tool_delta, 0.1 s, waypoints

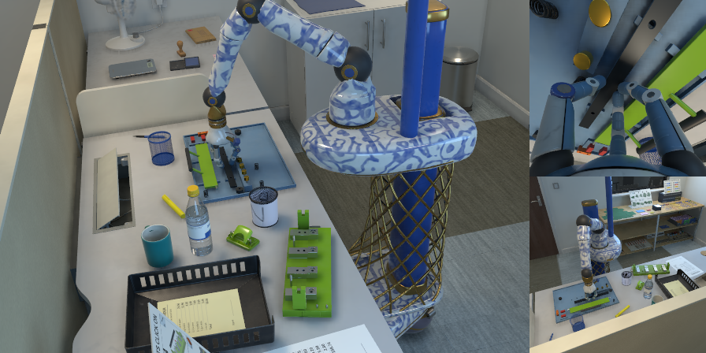R -212 1077 1784, 1 100 0, -97 1 -24, 15, tips 0 -28 147, 6 5 147, -9 6 146. Base. Camera 1106, -3 54 84, 100 6 0

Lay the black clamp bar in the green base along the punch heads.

R500500500500500500509t500531484i468480469m534480469 B500500500
